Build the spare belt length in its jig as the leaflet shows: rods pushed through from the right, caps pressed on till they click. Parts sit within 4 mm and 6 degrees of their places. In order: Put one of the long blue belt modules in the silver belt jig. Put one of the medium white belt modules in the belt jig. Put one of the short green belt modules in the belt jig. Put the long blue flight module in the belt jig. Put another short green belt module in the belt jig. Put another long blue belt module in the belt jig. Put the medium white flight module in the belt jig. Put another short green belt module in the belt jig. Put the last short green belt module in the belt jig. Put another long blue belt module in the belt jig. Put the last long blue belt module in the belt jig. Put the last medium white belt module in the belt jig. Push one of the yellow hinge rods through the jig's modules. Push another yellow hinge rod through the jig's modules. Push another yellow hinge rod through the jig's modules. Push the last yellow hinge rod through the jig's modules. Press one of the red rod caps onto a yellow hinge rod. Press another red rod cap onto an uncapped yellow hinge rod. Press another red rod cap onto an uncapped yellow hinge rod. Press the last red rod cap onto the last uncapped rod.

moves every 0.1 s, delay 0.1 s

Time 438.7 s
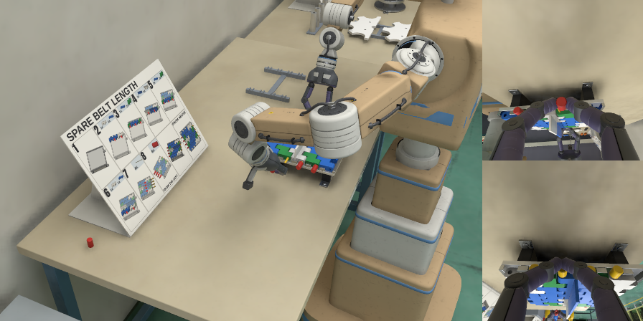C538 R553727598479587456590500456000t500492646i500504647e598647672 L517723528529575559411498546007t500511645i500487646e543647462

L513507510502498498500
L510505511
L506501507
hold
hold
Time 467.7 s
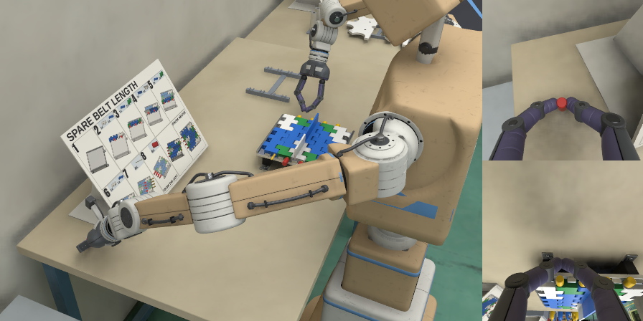C538 R549727610478587456589500455000t500493646i500504647e615642631 L406736477445570545563500577007t500511645i500488646e486656421

L511479484
L513477482
L509483487
hold
hold
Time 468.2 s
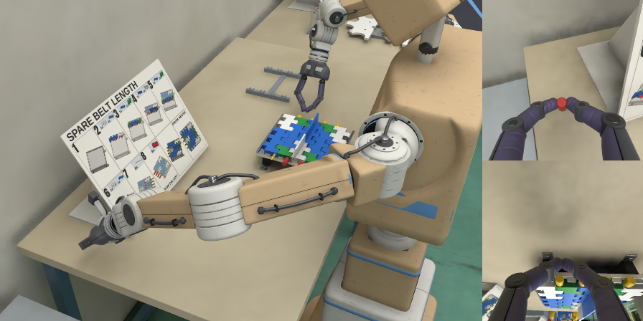C538 R549727610478587456589500455000t500493646i500504647e615642631 L411727470445570545563500578007t500511645i500488646e488649410

L501499500
L503498499
L511495496500497499500
L520492492499493497500
L530487489497488495500
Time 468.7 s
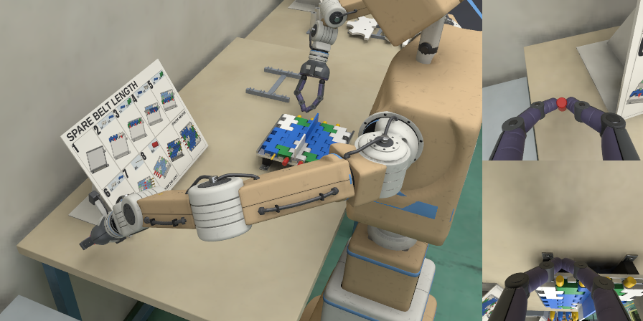C538 R549727610478587456589500455000t500493646i500504647e614642631 L412726470445571544562499578007t500511645i500488646e489648408

L537484488496486493500
L540484491496485492500
L540486494496484492500e501481502
L537488498496485491500
L532491501498486490500
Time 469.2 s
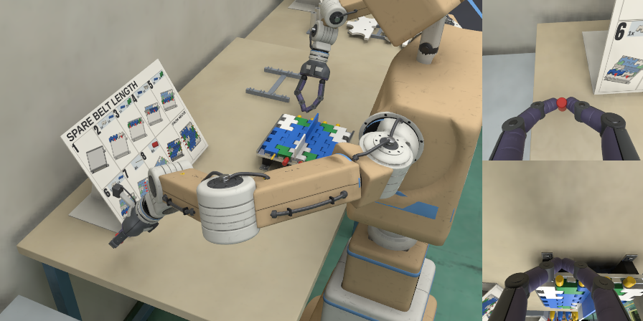C538 R549727610478587456589500455000t500493646i500504647e614642631 L430720465445579527541498591007t500511645i500488646e492640402

L527492504500486489500
L524494507501486488500
L521496509502487487500
L520497512503487487500
L519499514503487488500
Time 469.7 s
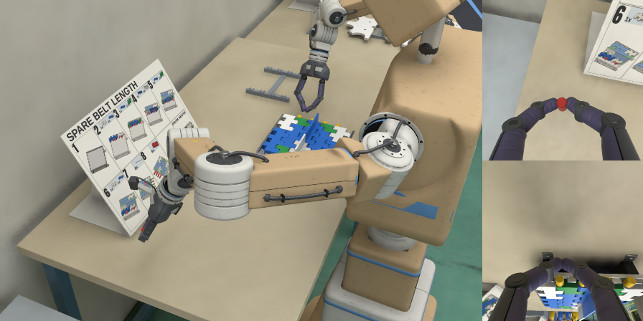C538 R549727610478587456589500455000t500493646i500504647e614642631 L443717467455588516518492598007t500511645i500488646e490635408

L519500516503487488500
L520501517503488487500
L520501517503488487500
L520501516503488488500
L520501516503488488500
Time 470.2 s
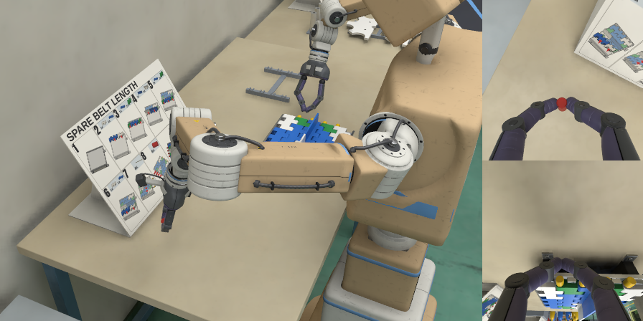C538 R549727610478587456589500455000t500493646i500504647e614642631 L453718476473595513493485599007t500511645i500488646e487633418

L521501517503487488500
L520500517503487488500
L520499516504488488500
L521499516504488488500
R500498497 L521500516504488488500
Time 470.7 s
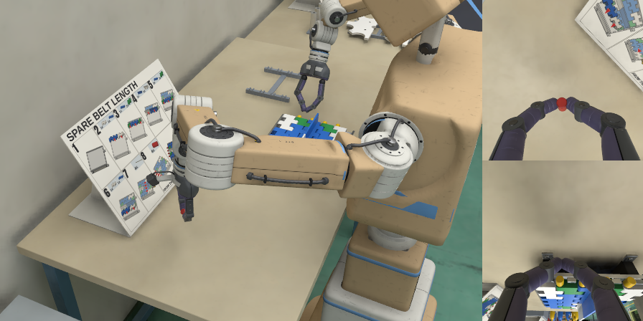C538 R549727611478587456589500455000t500493646i500504647e615642631 L463719485490599514468484593007t500511645i500488646e486635425

R499499495 L520500516503488488500
R498499495 L519500515503488488500
R498498495 L519500516504487488500
R498498495 L520500516504487488500
R499498494 L520499515504488488500
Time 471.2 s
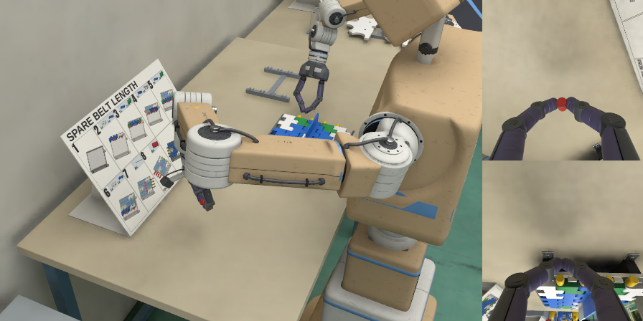C538 R548727609478587456589500455000t500493646i500504647e614642631 L473719493506598518447487584007t500511645i500488646e485638430

R499498494 L520500514504488488500
R498498495 L519501515504488488500
R498498495 L519502515504488488500e499509503
R498498495 L521503517505488488500
R499499495 L524503520508489490500
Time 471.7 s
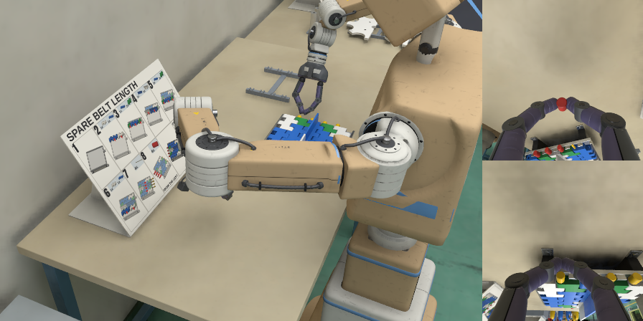C538 R547727607478587456589500455000t500493646i500504647e613642631 L484720502523593529426497567007t500511645i500488646e484643431

R499500496 L528505524510489492500
R499499496 L531505527512490492500
R498499495 L532506528513490492500
R498499494 L530507526513490492500
R498498494 L527507524513490493500
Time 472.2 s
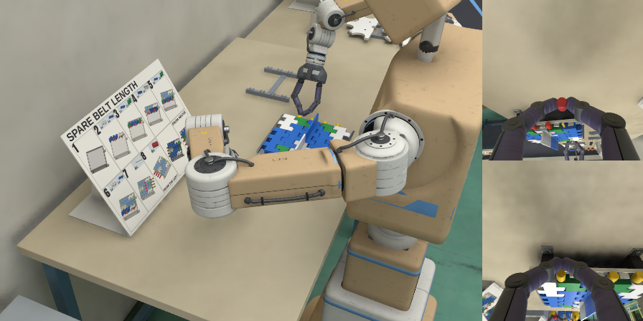C538 R546727605478587456589500455000t500493646i500504647e612642631 L498723516530582549415500552007t500511645i500488646e485654428

R498498495 L525507526510492495500
R498498495 L524506528507495497500
L520504528
L514502522
L509500514
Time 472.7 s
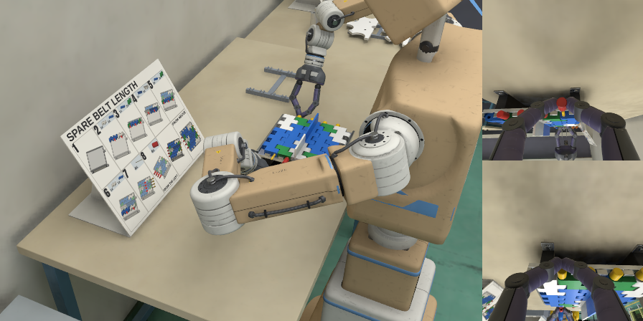C538 R544727603478587456589500455000t500493646i500504647e611642631 L510727530530572563409501542007t500511645i500488646e487666432

L505499506
hold
hold
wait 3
R500498497 L500499498
hold
